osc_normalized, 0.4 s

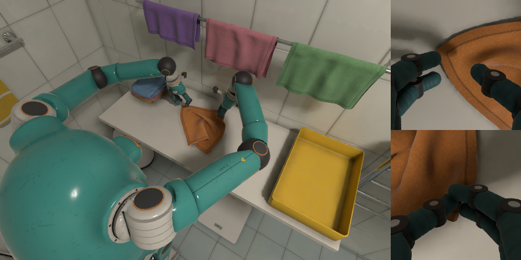R 594 -93 913, 1 32 -95, 98 17 7, 0, tips 0 -6 143, 12 1 143, -12 10 146. L 548 91 911, 21 -9 -97, 2 -100 9, 29, tips 0 24 145, 12 -23 147, -12 -23 146. Base. Camera -12 -407 1667, 48 37 -79, 58 -81 -2

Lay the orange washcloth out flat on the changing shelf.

[0.000, 0.000, 0.000, 0.000, 0.000, 0.000, 1.00, 0.000, 0.000, 0.000, 0.000, 0.000, 0.000, 0.000, 0.000, 0.000, 0.053, 0.001, -0.015, 0.081, -0.027, -0.434, 0.54, 0.000, 0.000, 0.000, 0.000, 0.000, 0.000, 0.000, 0.000, 0.000, 0.000, 0.000, 0.000]
